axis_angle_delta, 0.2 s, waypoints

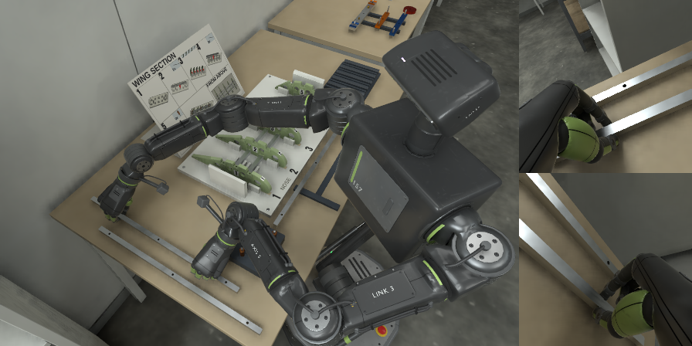R 684 -371 -3, 17 -25 -95, 83 55 0, 0, tips 15 37 124, 16 60 125, 6 44 71, -10 40 63, -21 39 56. L 512 -116 -3, 18 -26 -95, -83 -56 0, 1, tips 16 -36 125, 16 -61 126, 6 -44 74, -10 -40 66, -22 -39 59. Base. Camera 523 291 884, -26 -56 -78, -91 42 0

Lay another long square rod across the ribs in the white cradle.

right position: 0.0 0.0 -0.1; rotation: -0.39 0.89 0.23 0.2; gripper: 0.0; thumb: 0.2 1.9 -0.7; index: 0.3 -1.9 -0.8; middle: 0.0 0.0 -0.3; ring: 0.0 0.0 -0.2; little: 0.1 0.1 -0.2
left position: 0.0 0.1 -0.1; rotation: 0.64 -0.70 0.33 0.1; gripper: 0.0; thumb: 0.2 -2.2 -0.9; index: 0.4 2.1 -0.8; middle: 0.0 0.0 -0.4; ring: 0.0 0.0 -0.3; little: 0.1 -0.1 -0.3
base: 0.0 0.0 0.0
